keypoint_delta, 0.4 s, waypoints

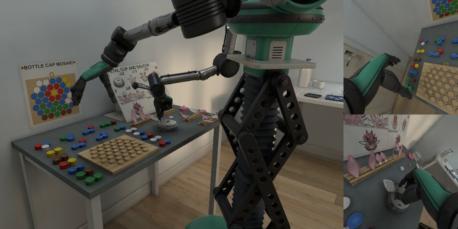R -51 411 1182, 2 100 5, 30 -5 95, 8, tips 15 30 124, 15 63 126, 6 44 74, -10 40 65, -22 39 59. L -250 230 814, 0 100 0, 99 0 11, 96, tips 15 12 123, 21 -106 124, 4 -106 125, -13 -107 122, -28 -104 102. Base. Camera 476, 0 32 95, 100 -1 0

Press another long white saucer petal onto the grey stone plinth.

R528480508507500495496500506t500499500i500501500m500499500r500500500l500500500 L500500500 B500500500
